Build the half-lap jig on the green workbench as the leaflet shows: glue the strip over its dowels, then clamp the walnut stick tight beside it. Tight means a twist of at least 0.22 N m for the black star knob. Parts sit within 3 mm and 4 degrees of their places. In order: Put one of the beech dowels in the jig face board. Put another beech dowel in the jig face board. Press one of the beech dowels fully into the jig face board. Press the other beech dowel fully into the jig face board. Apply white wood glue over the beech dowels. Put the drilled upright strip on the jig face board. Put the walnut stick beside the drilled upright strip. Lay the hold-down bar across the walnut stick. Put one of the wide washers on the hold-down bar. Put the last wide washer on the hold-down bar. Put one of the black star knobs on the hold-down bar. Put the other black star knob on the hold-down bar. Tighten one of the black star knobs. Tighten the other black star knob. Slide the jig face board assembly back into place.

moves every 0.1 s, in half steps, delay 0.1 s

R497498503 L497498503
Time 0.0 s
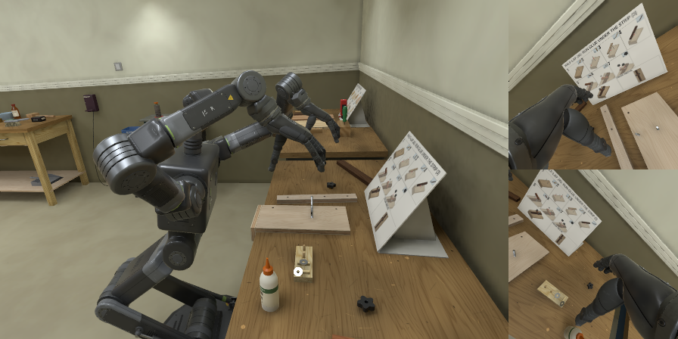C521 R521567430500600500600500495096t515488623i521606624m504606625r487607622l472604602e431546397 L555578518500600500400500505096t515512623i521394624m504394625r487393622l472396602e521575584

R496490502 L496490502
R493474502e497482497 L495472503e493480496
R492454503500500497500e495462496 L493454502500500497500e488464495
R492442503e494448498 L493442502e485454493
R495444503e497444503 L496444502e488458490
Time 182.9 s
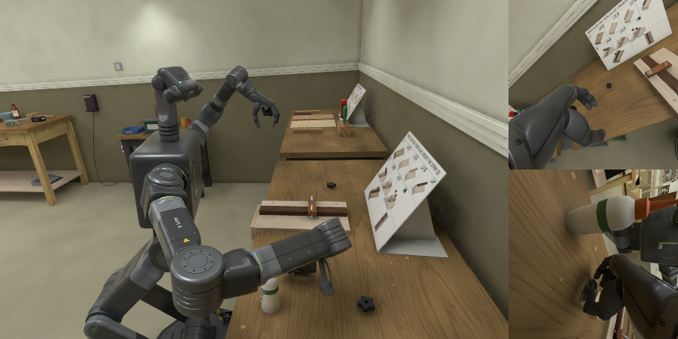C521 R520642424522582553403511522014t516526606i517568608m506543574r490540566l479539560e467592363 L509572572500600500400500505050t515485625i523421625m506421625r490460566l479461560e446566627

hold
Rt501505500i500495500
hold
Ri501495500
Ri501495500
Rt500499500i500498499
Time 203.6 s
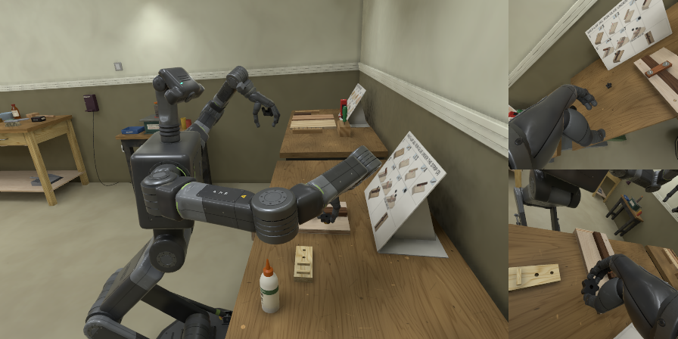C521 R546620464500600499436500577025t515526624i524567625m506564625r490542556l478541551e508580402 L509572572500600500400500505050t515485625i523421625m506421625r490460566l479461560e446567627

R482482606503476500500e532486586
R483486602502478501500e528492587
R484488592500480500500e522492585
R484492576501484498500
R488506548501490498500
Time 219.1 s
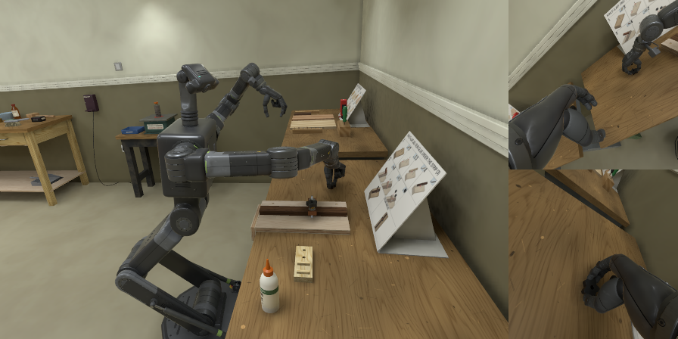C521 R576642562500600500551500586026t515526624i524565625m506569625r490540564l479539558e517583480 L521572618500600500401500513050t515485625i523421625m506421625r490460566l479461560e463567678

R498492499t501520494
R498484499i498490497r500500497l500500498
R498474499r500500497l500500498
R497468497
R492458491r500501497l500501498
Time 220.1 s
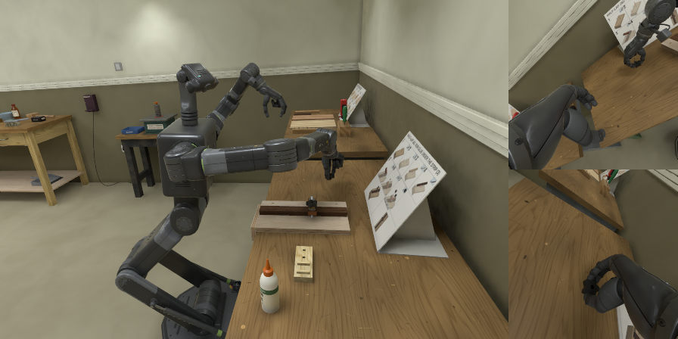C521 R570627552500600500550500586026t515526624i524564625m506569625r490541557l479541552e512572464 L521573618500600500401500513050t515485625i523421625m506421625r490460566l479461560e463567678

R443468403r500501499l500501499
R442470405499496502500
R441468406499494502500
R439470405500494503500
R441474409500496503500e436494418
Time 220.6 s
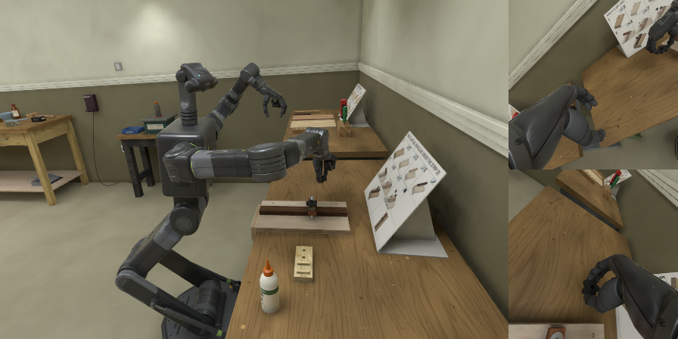C521 R556620528501600500546500589026t515526624i524564625m506569625r490542556l478542551e499569440 L521573618500600500401500513050t515485625i523421625m506421625r490460566l479461560e463567678

R447476417500496500500e438494431
R462490440499496502500
R479510466
R493526486
R500528494
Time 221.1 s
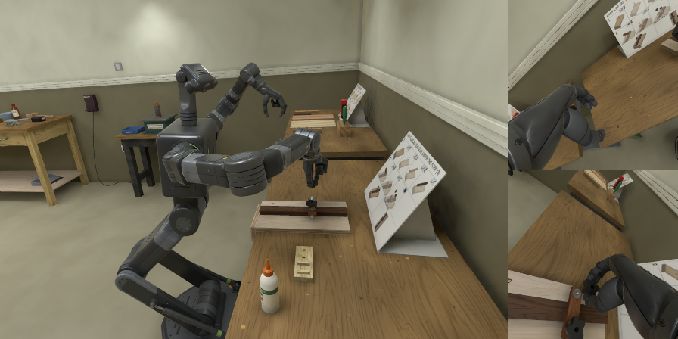C521 R546617513500600500544500590025t515526624i524564625m506569625r490542556l478542551e490569429 L521572618500600500401500513050t515485625i523421625m506421625r490460566l479461560e463567678

R500520497
hold
hold
hold
hold
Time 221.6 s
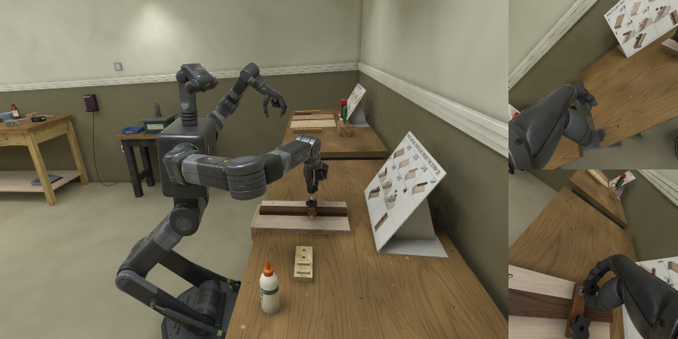C521 R546622513500600500544500590025t515526624i524564625m506569625r490542556l478542551e490571429 L521572618500600500401500513050t515485625i523421625m506421625r490460566l479461560e463567678

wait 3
R498502499
R500506500i499491497m499488495r499501500
R498508499
R498508499
R498508499
R500508500t501520494i498493498
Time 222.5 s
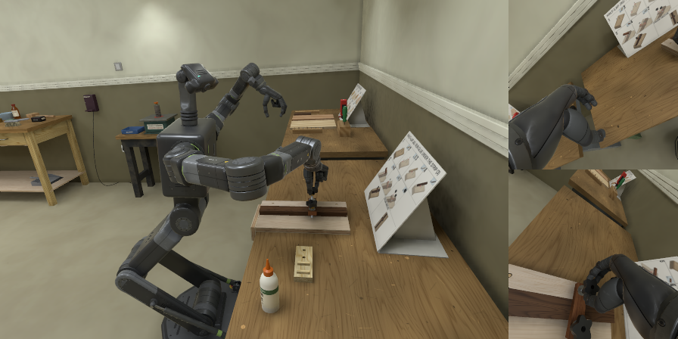C521 R546623513500600500544500590025t515526624i524563625m505568625r490543556l478542551e490572429 L521572618500600500401500513050t515485625i523421625m506421625r490460566l479461560e463567678

R500506500
R500506500
R500508500501500498500
R498512499
R498516499
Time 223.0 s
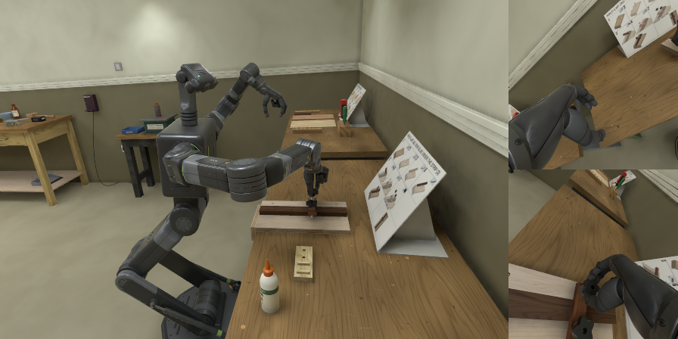C521 R546625513501600501544499590025t515526624i524563625m505568624r490543556l478542551e490573429 L521572618500600500401500513050t515485625i523421625m506421625r490460566l479461560e463567678

R498520499
R498520499
R497520497499502502500
R496518499500514503500e497494497
R496518499500526503500
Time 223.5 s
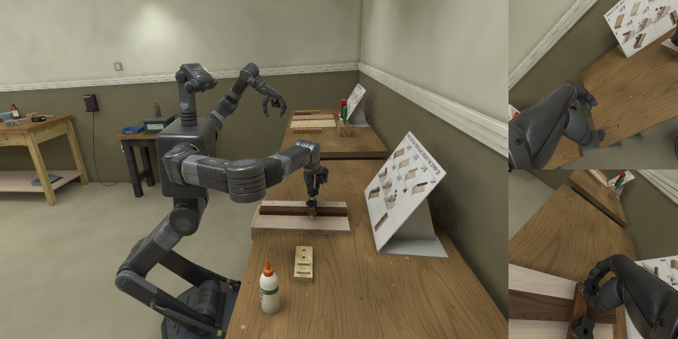C521 R546626513501600501548499588024t513526624i524562624m505569624r490543556l478542551e490573429 L521572618500600500401500513050t515485625i523421625m506421625r490460566l479461560e463567678

R496518499499534502500
R497518497499536502500
R497516497500536503500
R497516497500536503500
R497516500499536502500
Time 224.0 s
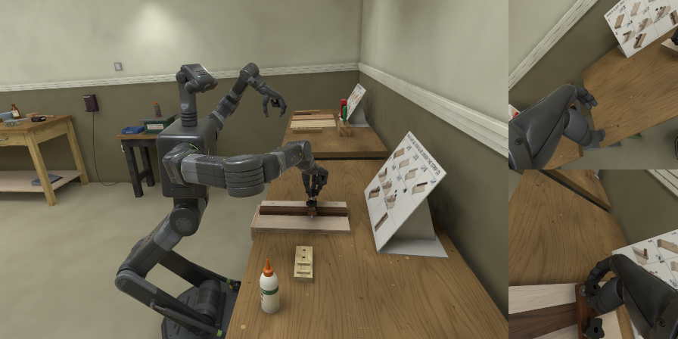C521 R547626513501600501572499569024t511527623i524562624m505569624r490543556l478542551e489569428 L521572618500600500401500513050t515485625i523421625m506421625r490460566l479461560e463567678

R497514500499538502500t507520495m501487496
R497514500499538502500e509492511
R500502500501536498500e508490509
R498498499501536498500
R498500499500536500500
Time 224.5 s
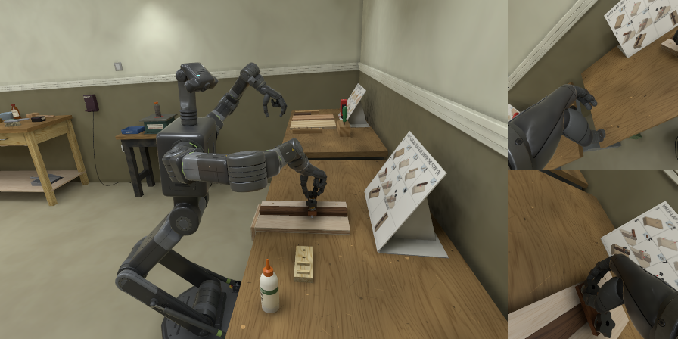C521 R546628513500600501591499542025t515526624i524563625m506568624r490543556l478542551e491568431 L521573618499600500401499513050t515485625i523421625m506421625r490460566l479461560e463567678

R501496498500536500500
R500496500500534500500
R498496499500522500500
Rt501521494m500489497
hold
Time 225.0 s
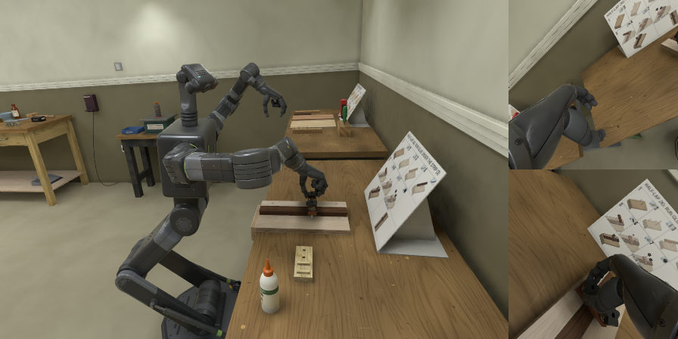C521 R547628513501600500598499521025t515525624i524562625m506568624r490543556l478542551e494568434 L521572618500600500401500513050t515485625i523421625m506421625r490460566l479461560e463567678

hold
Rt501511497i499497499m500494498
Rt501500500i500499500m500499500
Rt500499500i500501500m500501500
R498498499t500499500i500502500m500502500
Rt500499500i500503500m500502500
Rt500498500i500503500m500503500
Rt500492500i500513500m500509500r500499502l500499503
Rm501509500r500498506
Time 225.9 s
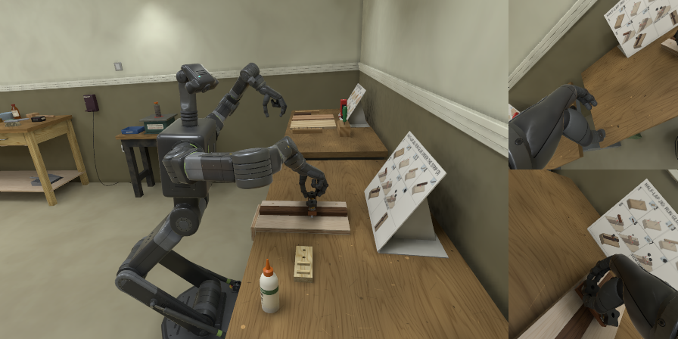C521 R546628513501600500598499521036t515521625i524569625m506573625r490542557l478542551e494567434 L521572618500600500401500513050t515485625i523421625m506421625r490460566l479461560e463567678

Rm501506501r500499505l501498506
Rm500501501l500499504
Rr500500502l500500503
Rm500499500r500500502l500500502
hold
Rr500500502
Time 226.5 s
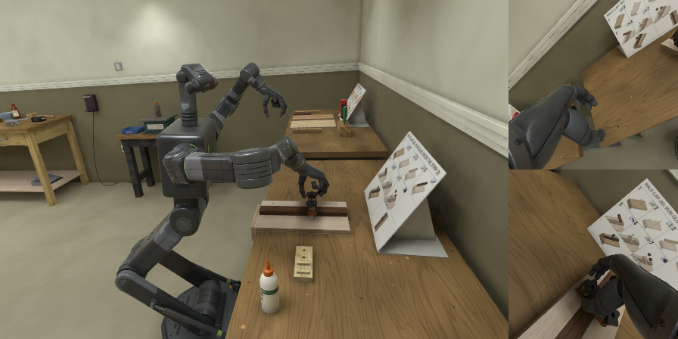C521 R546628513501600500598499521049t515515624i524578625m506579625r490541563l478540558e494567434 L521572618500600500401500513050t515485625i523421625m506421625r490460566l479461560e463567678

Rl501500501
Rr500500502
R498486499r500499501
R500466500l500499501
R501444498r500499501e492466503
R500430497
R500426497
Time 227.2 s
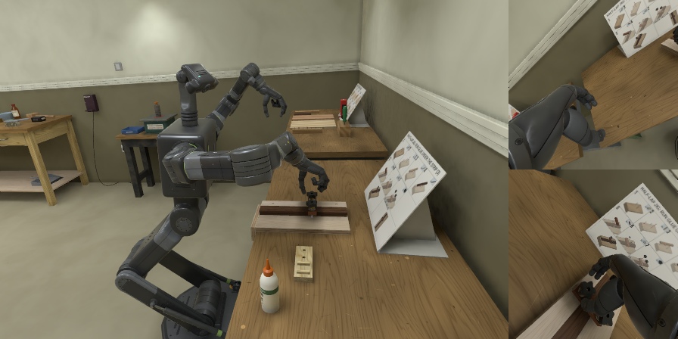C521 R547620513501600500598499521049t515515624i524578625m506579625r490540566l478539560e492562434 L521572618500600500401500513050t515485625i523421625m506421625r490460566l479461560e463567678

R498438499
R497456500
R498478499
hold
hold
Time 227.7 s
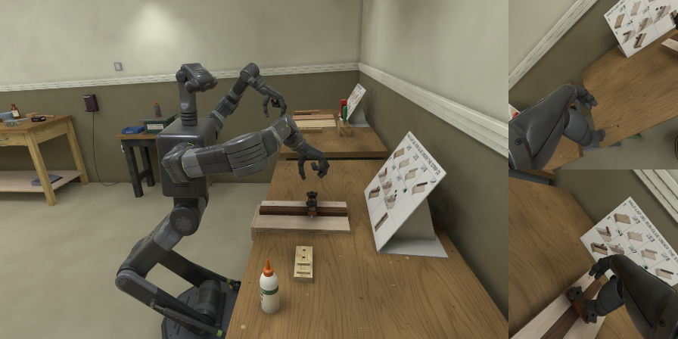C521 R547609513501600500598499521049t515515624i524578625m506579625r490540566l478539560e491558434 L521572618500600500401500513050t515485625i523421625m506421625r490460566l479461560e463567678

R498500499
hold
hold
R498500499
hold
R498500499
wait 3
B499499496
B495495485
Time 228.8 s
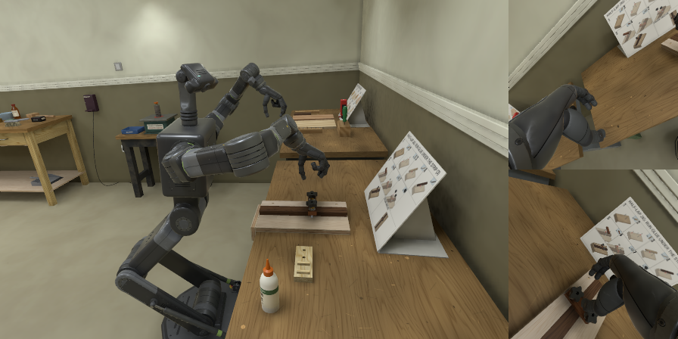C521 R547609513501600500598499521049t515515624i524578625m506579625r490540566l478539560e491558434 L521572618500600500401500513050t515485625i523421625m506421625r490460566l479461560e463567678

B489490470
B484485455
B479481443
B476478435
B475478432
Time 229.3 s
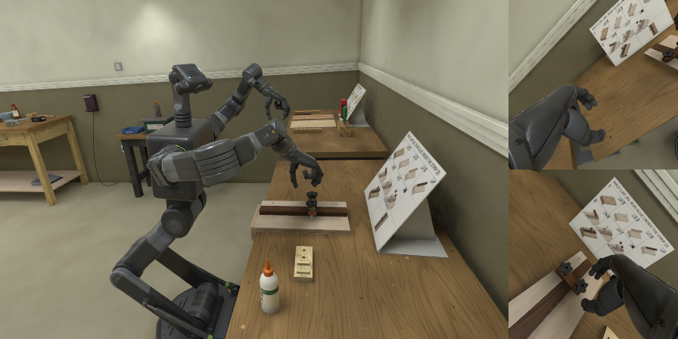C521 R532609488500600500600500506049t515515624i524578625m506579625r490540566l478539560e459558417 L523572596500600500404500528050t515485625i523421625m506421625r490460566l479461560e476566662

B475478432
B477480437
B481483445
B485487457
B490491472
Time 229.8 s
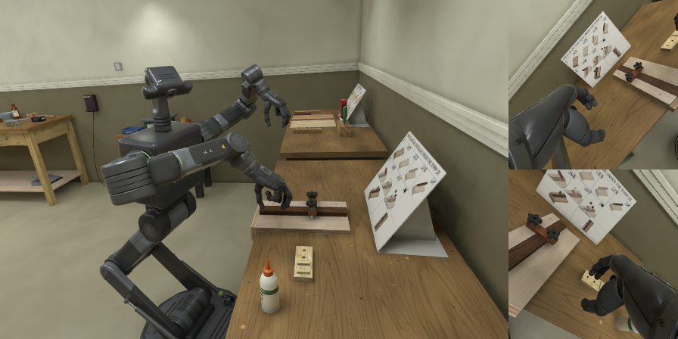C521 R502609457501600500598499482049t515515624i524578625m506579625r490540566l478539560e418558405 L518572564500600501413500550050t515485625i523421625m506421625r490460566l479461560e488567640

B496495488
hold
hold
hold
hold
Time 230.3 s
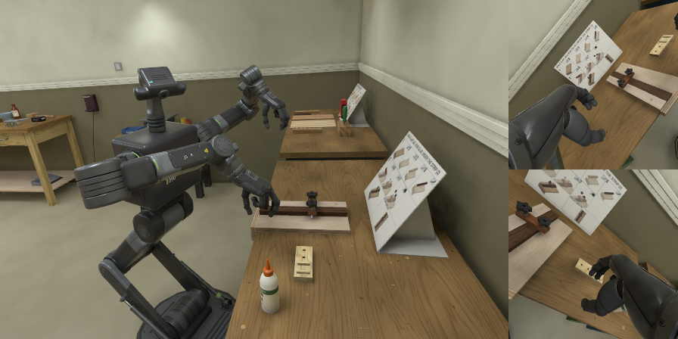C521 R498609453501600500598499479049t515515624i524578625m506579625r490540566l478539560e414558404 L518573559500600501415500553050t515485625i523421625m506421625r490460566l479461560e489567638

hold
hold
hold
R500498500502500501500
hold
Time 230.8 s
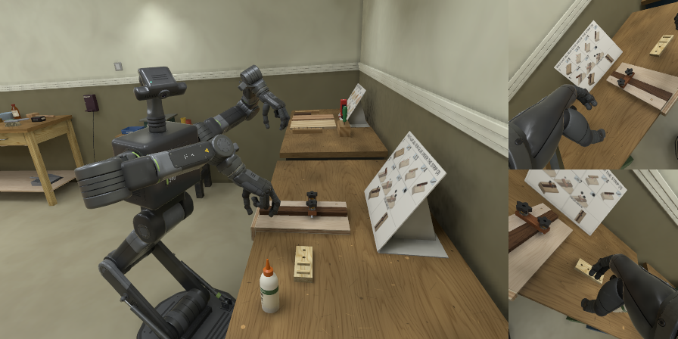C521 R497609453501600500598499479049t515515624i524578625m506579625r490540566l478539560e414558404 L518572559500600500415500553050t515485625i523421625m506421625r490460566l479461560e489567638

hold
Lt503499500i500497500m500499500
Lt525488499i501484499m500490502r500500502l500500501
Lt548464488i502464493m500467501r499493531l500501511
Lt550442471i502450481m499445491r494454554l493482538
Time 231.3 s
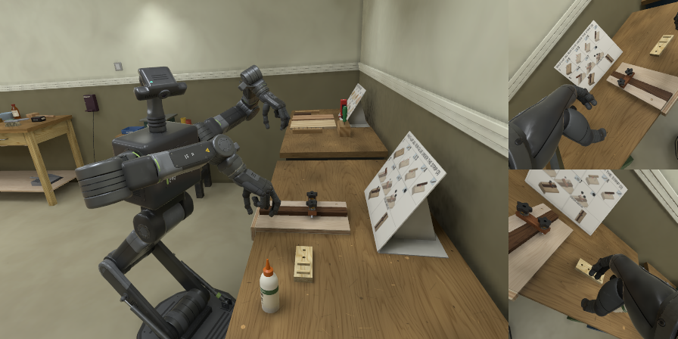C521 R498609453500600501598500479049t515515624i524578625m506579625r490540566l478539560e414558404 L518572559500600500415500553052t530480625i524411625m506415627r490460568l479461560e489567638

Lt525432457i502456476m498446482r493410537l484442540
Lt493441458m498465482r494407503l479422516
Lt484465474i501488489r496440479l484437490
Lt493489492i499500500m499492492r500486491l495478490
Lt498505505i494518515m499514509r501504503l499495495
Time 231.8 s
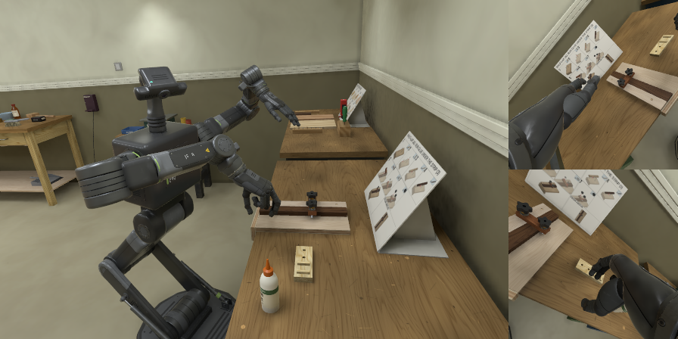C521 R498609453500600501598500479049t515515624i524578625m506579625r490540566l478539560e414558404 L518572559500600500415500553027t560398574i527359600m504353609r483361603l458385592e489567638

Lt495520513i491550528m499564516r502540518l502517509
Lt483533513i492579522m501598488r505582500l511553508
Lt471543503i497574508m502582460r506586464l518573480
Lt471538494i500544498m502540456r505555449l515556460
Lt480525494i501516497m501509478l510522461
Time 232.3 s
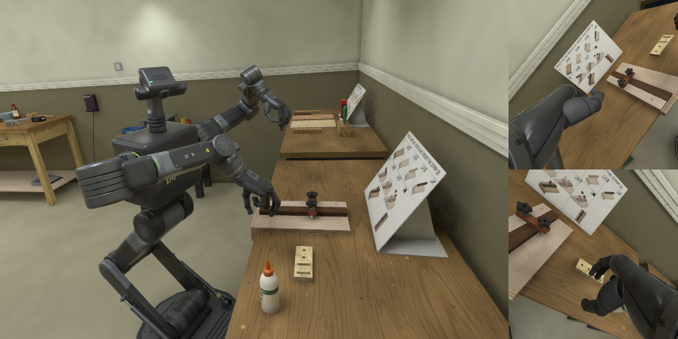C521 R498609453500600501598500479049t515515624i524578625m506579625r490540566l478539560e414558404 L518572559500600500415500553000t538436587i517443627m505453591r489454592l471453589e489567638

Lt489511497m501502493r501502488
Lt495504498i500503499m500500494r500500494l501500495
Rt503502500i500503500 Lt497502498m500500495l500500498
Rt527516499i501517500m500510502r500500502l500500501
Rt548538487i501537493m500533501r499507531l500499511
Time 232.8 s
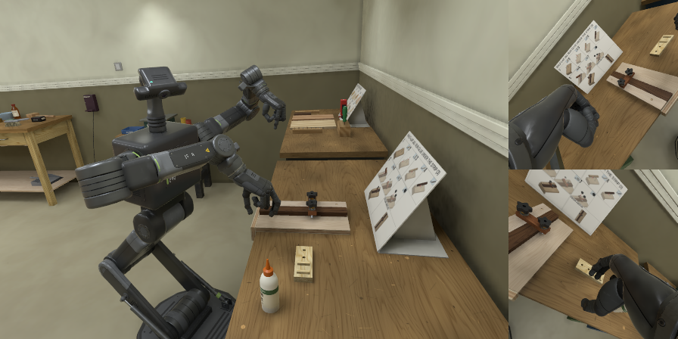C521 R498609453500600501598500479049t517516625i524580625m506579625r490540566l478539560e414558404 L518572559500600500415500553000t522455581i517452625m506456575r490460566l477461560e489567638

Rt549558470i502551481m499555491r495546554l494519539 Lt500501499
Rt523566457i501544476m498554482r493591537l484562539
Rt493556460i501524483m498535482r494593503l479577516
Rt484534475i500509492m499515489r497560478l486563488
Rt492510493m499509492r500514491l496522489
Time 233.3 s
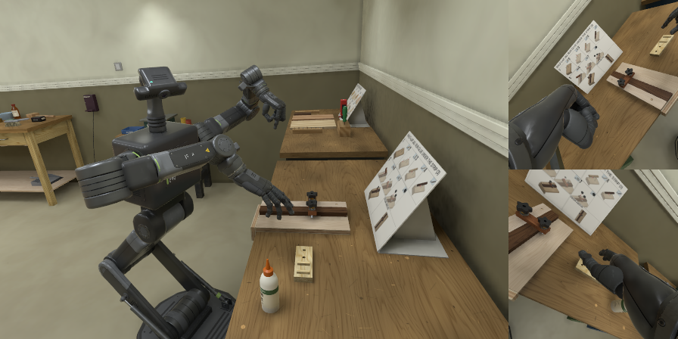C521 R498609453500600501598500479035t570590584i526637603m505642612r483621616l464592604e414558404 L518572559500600500415500553000t521456580i517452625m506456574r490460566l477461560e489567638

Rt498495505i494482515m499487509r501495503l500505496
Rt495479513i491449527m499440517r502460518l501487508
Rt484466513i491422522m501403490r505418499l510446509
Rt471457503i497432509m503417455r506414464l517425482
Rt471462494i500461499m502458451r505445450l514441460
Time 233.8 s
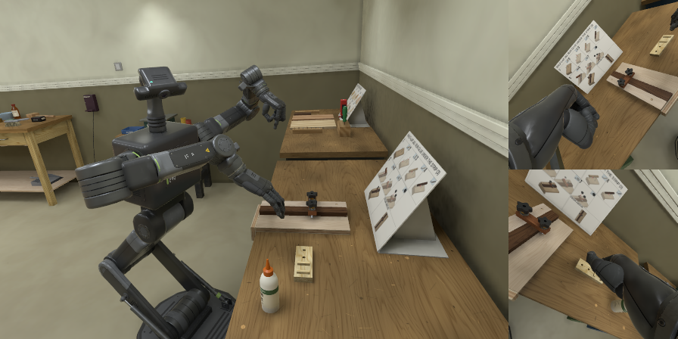C521 R497609453500600501598500479000t548577588i516577629m504566614r486574616l466581604e414558404 L518572559500600500415500553000t521456580i517452625m506456574r490460566l477461560e489567638

Rt479475495i501486497l510477461
Rt489488496i500496499
Ri500496499r501500494l501500495
R503498505500500494500t498498498i500497499 L502504494498500499500
R516500522499500486500t499499498i500497499r500500497 L511516481497502497500
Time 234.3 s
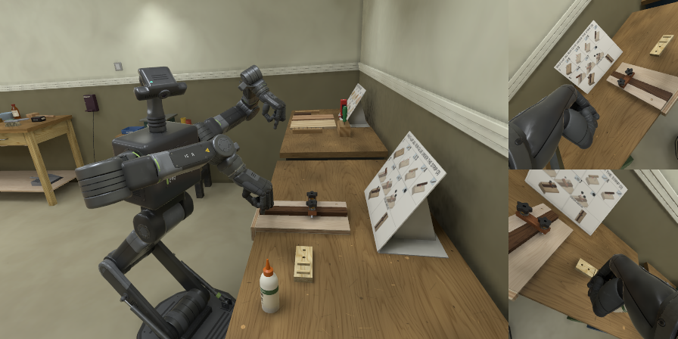C521 R498609453500600500598500479000t522545582i517551625m506544575r490540568l477539561e415558404 L518572559500600500415500553000t521456580i517452625m506456574r490460566l477461560e489567638

R528502541498498477500l500500499 L523532467494502495500
R539502555499498470500 L534548455492502493500
R544502565499498465500 L540560448489502491500
R548502570499498462500e559516527 L543566442488504490500e507512498
R550508570499498462500e565524532 L544568440488504490500e515514489
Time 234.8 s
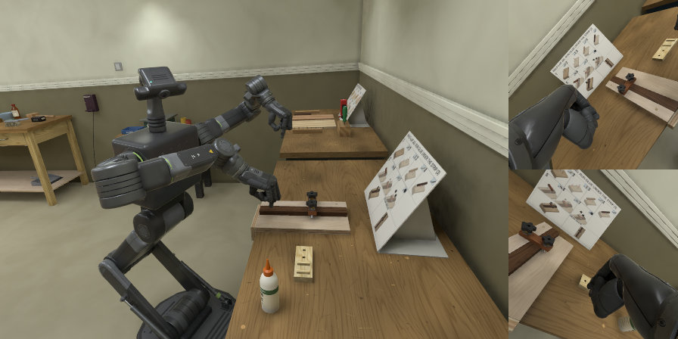C521 R508610466524597499595476480000t521544580i517548625m506544575r490540567l477539560e426562409 L526584549505600494416508554000t521456580i517452625m506456574r490460566l477461560e491570637

R552514571499496462500e569536536 L547570437489504488500e523514483
R548522563500498466500e565550538 L547572437488504490500
R539534550501498472500e552554532 L547568437486504488500
R525550532500498479500e538556523 L547568437486502488500
R511562515e524556512 L544568437488502490500
